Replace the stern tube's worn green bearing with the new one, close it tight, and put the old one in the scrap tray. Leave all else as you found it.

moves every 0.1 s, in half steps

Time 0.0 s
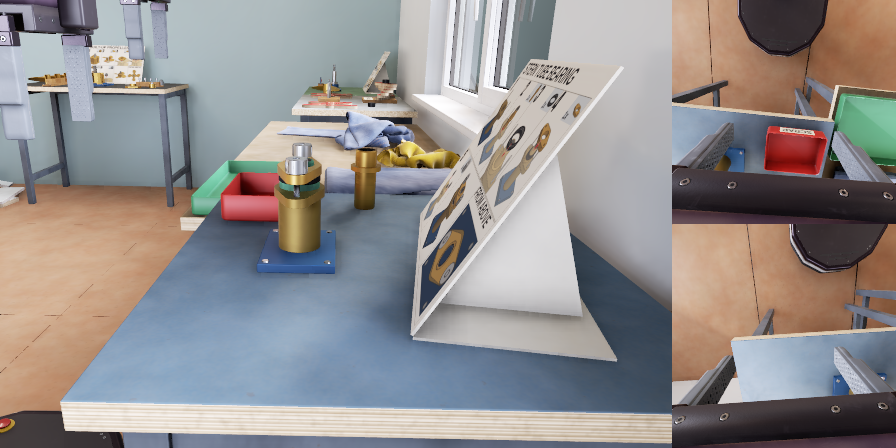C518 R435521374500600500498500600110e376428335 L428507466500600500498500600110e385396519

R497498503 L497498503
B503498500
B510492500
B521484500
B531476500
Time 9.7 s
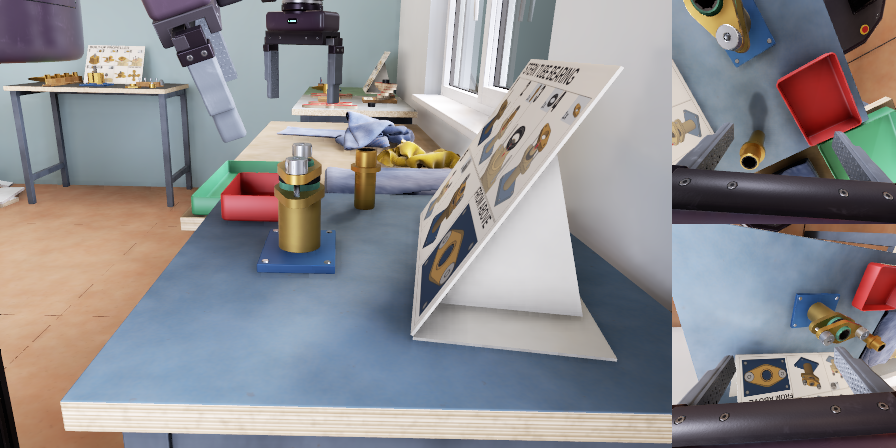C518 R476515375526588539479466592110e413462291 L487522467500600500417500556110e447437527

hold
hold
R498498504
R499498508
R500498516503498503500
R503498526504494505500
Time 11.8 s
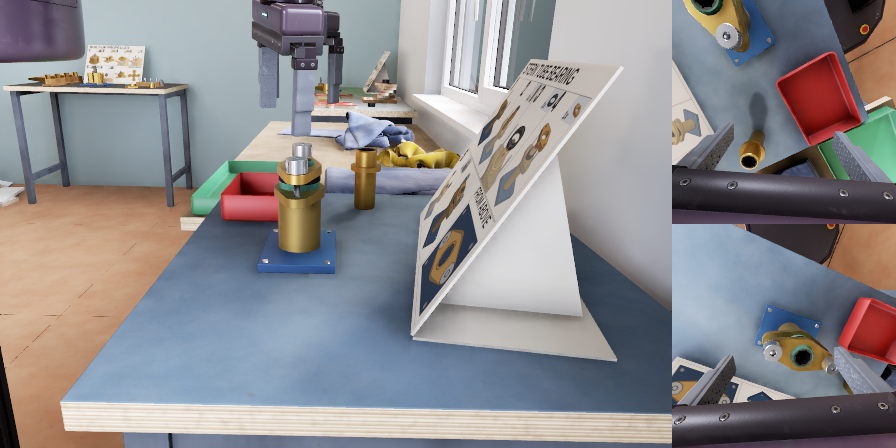C518 R486523410495599513458486590110e461436333 L487522467500600500417500556110e447437527

R520504499482498494500e509462560
R519500497485500494500e505470550
R515500496488500495500e503478541
R509500495491500495500e501486530
R505498496495500497500e501492517
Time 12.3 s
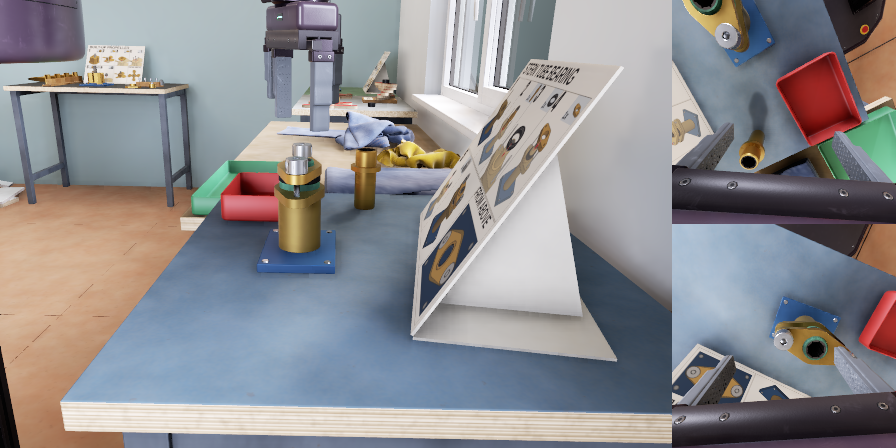C518 R490524410500600500458500591110e462428345 L487522467500600500417500556110e447437527

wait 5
R497500497
hold
hold
R499498498
hold
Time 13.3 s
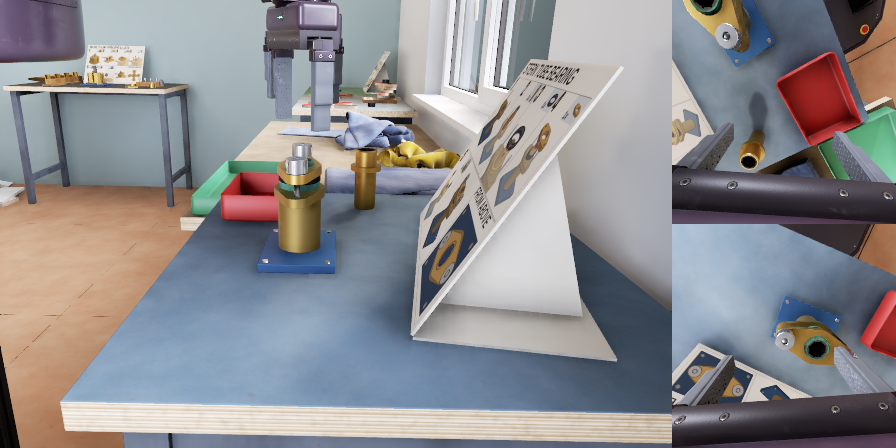C518 R490524410500600500458500591110e462427346 L487522467500600500417500556110e447437527

R497500500500500500460
R496506498500500500460
R493514498500500500460
R492518496
R493520498500498500460
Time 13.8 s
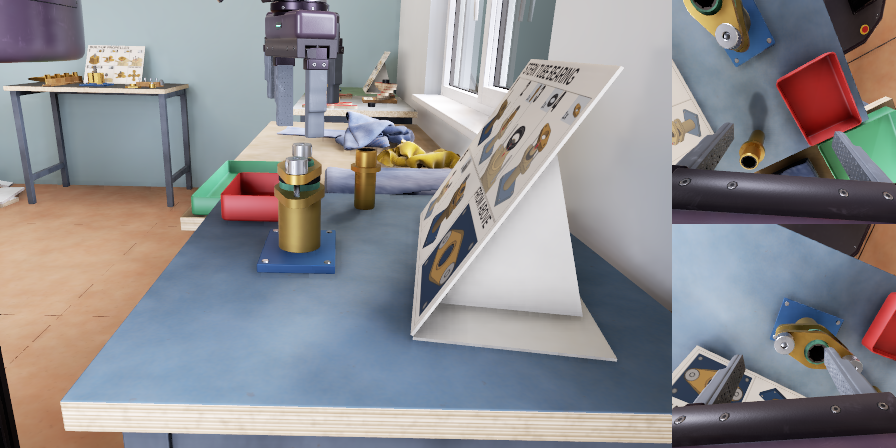C518 R490526409500600500458500591081e462429346 L487522467500600500417500556110e447437527

R495520497500498500461
R495522497
R496522498
R497520500
R497520500
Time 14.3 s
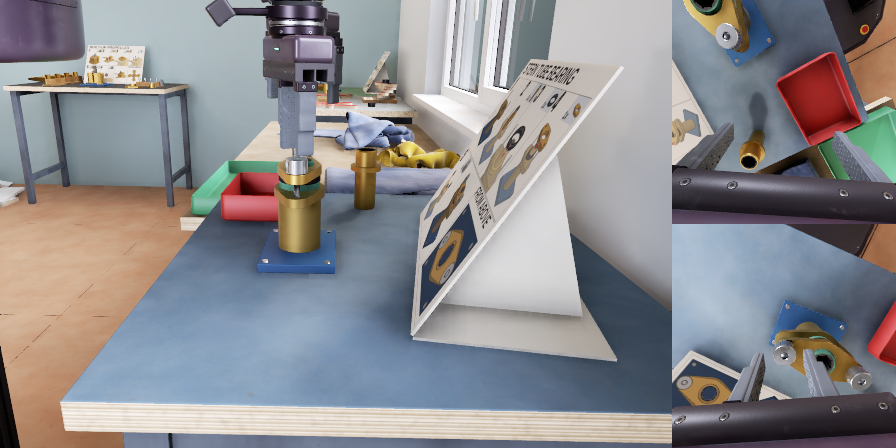C518 R489533409500600500457500590042e464432346 L487522467500600500417500556110e447437527

R497522500
R499518498
R497514497e502504506
R497508497
R497502500
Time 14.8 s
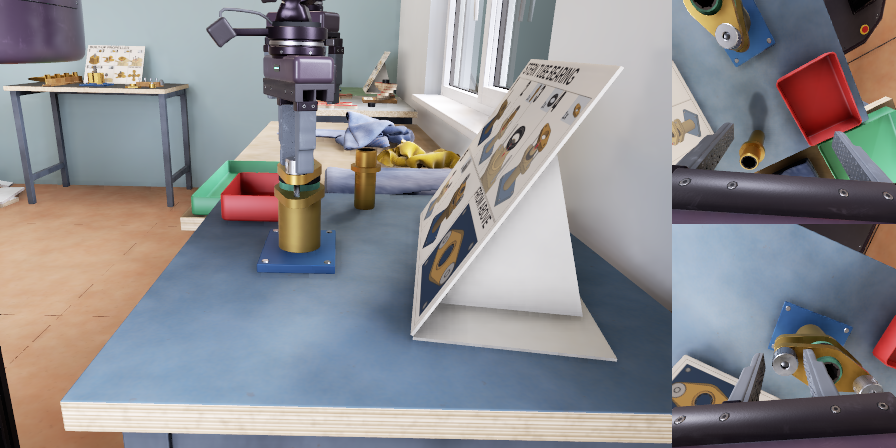C518 R489537409500600500457500590042e465434347 L487522467500600500417500556110e447437527

hold
R497500500500500500460
R499500498500500500460
R499500498500500500460
hold
R496498498
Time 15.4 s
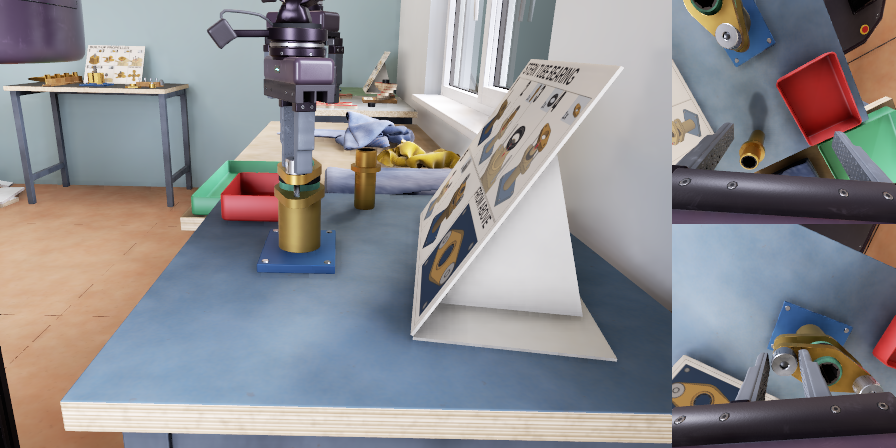C518 R489538409499600500457500590027e465434347 L487522467500600500417500556110e447437527

R496498498502500499468
hold
hold
hold
R497498497500500500500
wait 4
R497498497500452500500
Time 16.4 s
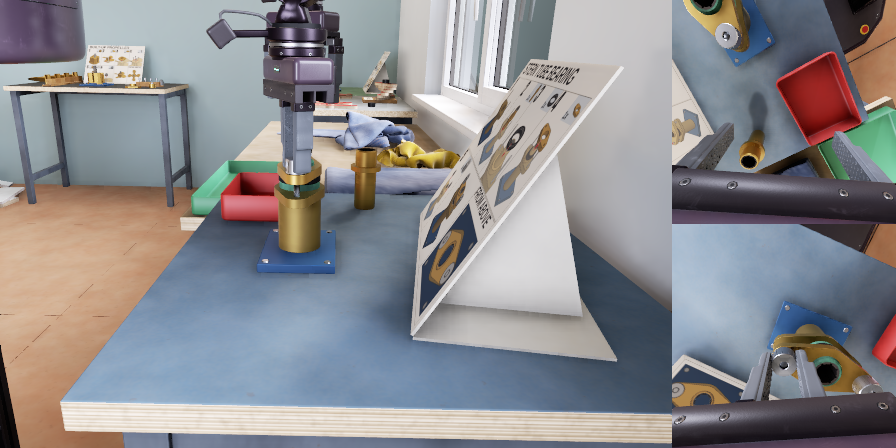C518 R489538409500600500457500590026e465434347 L487522467500600500417500556110e447437527

R497498497500402500500e494476518
R497498497500384500500
R497498497500384500500
R497498497500386500500e489472522
R496498498500386500500
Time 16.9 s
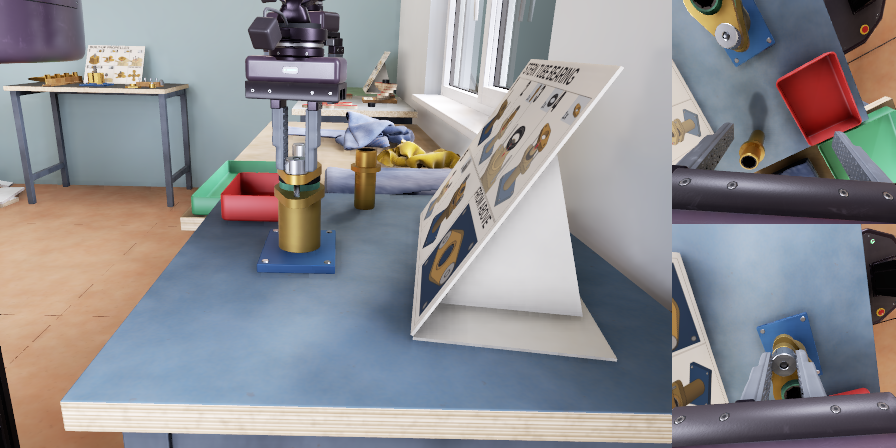C518 R489538409500600500402500521026e463427351 L487522467500600500417500556110e447437527

R496498498500386500500e498490510
R496498498500386500500e503504500
R496498498500386500500
R496498498500386500500e501502502
R496498498500386500500
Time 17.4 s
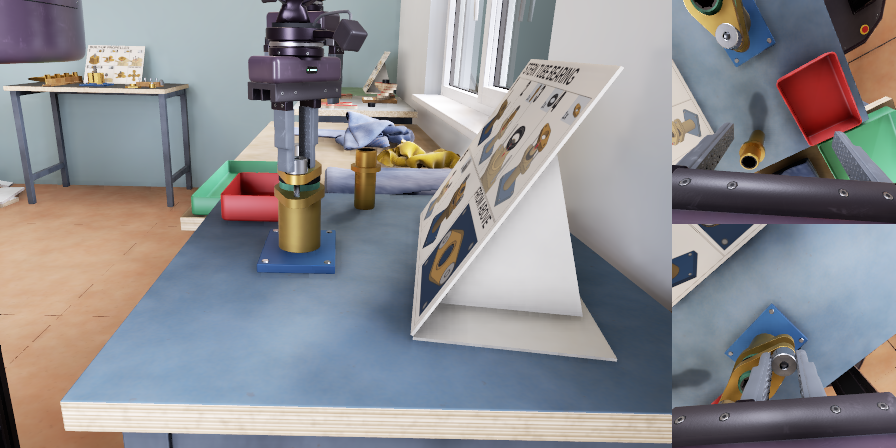C518 R489538409500600500444500417026e462425353 L487522467500600500417500556110e447437527

R496498498501386502500e502504499
R496498498500386500500e503506497
R496498498500386500500e503502500
R496498498501386502500e503504497
R496498498500386500500
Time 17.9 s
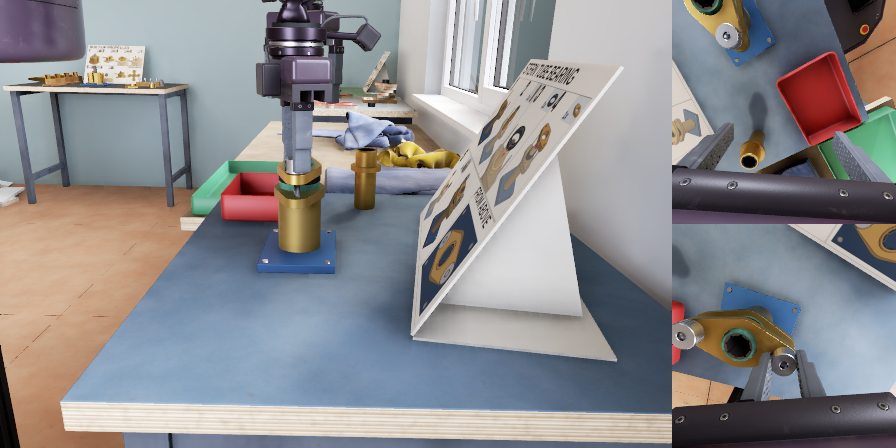C518 R489537410500600500548500412026e462425353 L487522467500600500417500556110e447437527

R496498498500386500500e503504500
R497498497501386502500e503506497
R497498497500386500500e501504502
R497498497500386500500e503504500
R497498497500386500500e501500502
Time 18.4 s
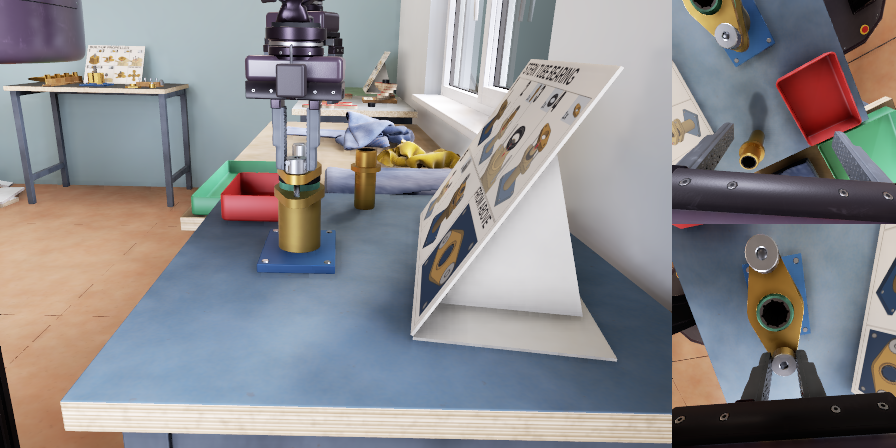C518 R489537410500600500600500502026e462425353 L487522467500600500417500556110e447437527

R497498497500386500500e503504500
R497498497500386500500
R497498497500394500510
R497498497500434500508
R497498497500478500500
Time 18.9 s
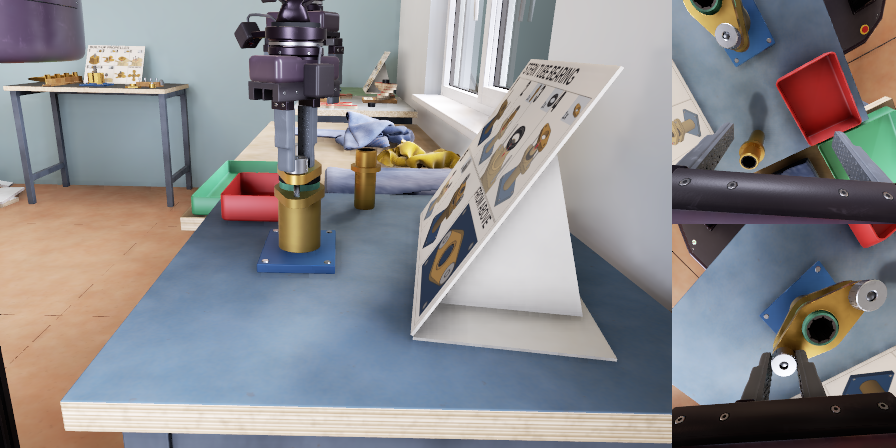C518 R489537410500600500558500582026e461422355 L487522467500600500417500556110e447437527

hold
R499498498500508500500
R499498498500548500500
R497498500500592500500
R497500500500610500500
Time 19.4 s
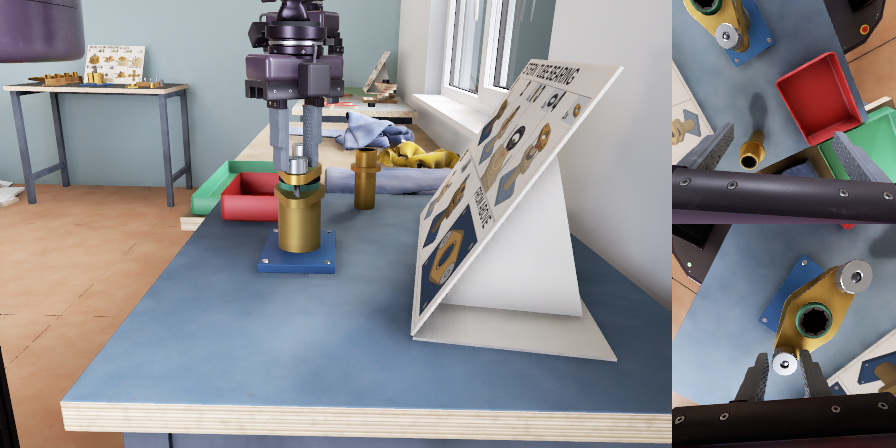C518 R489537409500600500582500557034e462425352 L487522467500600500417500556110e447437527

R499500498500614500500
R497500497500616500500
R497498497500614500500
R499498498500612500500e510526490
R499500498499614498500
